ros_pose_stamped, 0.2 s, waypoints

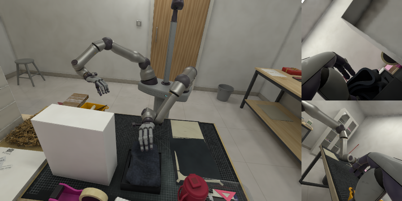R 501 -304 119, 12 55 -83, 18 81 56, 76, tips 17 5 137, 27 97 138, 6 98 137, -16 98 134. L 817 182 97, 73 44 -52, -55 -7 -83, 52, tips 17 -17 137, 26 -85 138, 5 -86 137, -15 -86 134. Camera 1281 368 654, -81 -31 -50, -40 91 7
right_pose: {position: {x: 0.5005, y: -0.3038, z: 0.1195}, orientation: {x: 0.106, y: 0.950, z: 0.293, w: 0.031}}
right_gripper: {position: 0.0764}
right_thumb: {thumb_x: 0.0167, thumb_y: 0.0049, thumb_z: 0.1369}
right_index: {index_x: 0.0267, index_y: 0.0973, index_z: 0.1381}
right_middle: {middle_x: 0.0055, middle_y: 0.0982, middle_z: 0.1375}
right_ring: {ring_x: -0.0160, ring_y: 0.0980, ring_z: 0.1341}
left_pose: {position: {x: 0.8169, y: 0.1820, z: 0.0971}, orientation: {x: -0.707, y: 0.510, z: -0.190, w: 0.451}}
left_gripper: {position: 0.0520}
left_thumb: {thumb_x: 0.0169, thumb_y: -0.0169, thumb_z: 0.1370}
left_index: {index_x: 0.0256, index_y: -0.0851, index_z: 0.1376}
left_middle: {middle_x: 0.0055, middle_y: -0.0856, middle_z: 0.1374}
left_ring: {ring_x: -0.0149, ring_y: -0.0859, ring_z: 0.1336}

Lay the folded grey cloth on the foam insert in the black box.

right_pose: {position: {x: 0.5004, y: -0.3039, z: 0.1195}, orientation: {x: 0.106, y: 0.950, z: 0.293, w: 0.031}}
right_gripper: {position: 0.0766}
right_thumb: {thumb_x: 0.0168, thumb_y: 0.0049, thumb_z: 0.1370}
right_index: {index_x: 0.0268, index_y: 0.0971, index_z: 0.1381}
right_ring: {ring_x: -0.0161, ring_y: 0.0974, ring_z: 0.1341}
left_pose: {position: {x: 0.8021, y: 0.1770, z: 0.1001}, orientation: {x: -0.707, y: 0.510, z: -0.191, w: 0.451}}
left_gripper: {position: 0.0747}
left_thumb: {thumb_x: 0.0169, thumb_y: -0.0039, thumb_z: 0.1370}
left_index: {index_x: 0.0266, index_y: -0.0991, index_z: 0.1386}
left_middle: {middle_x: 0.0055, middle_y: -0.0996, middle_z: 0.1384}
left_ring: {ring_x: -0.0159, ring_y: -0.0999, ring_z: 0.1336}
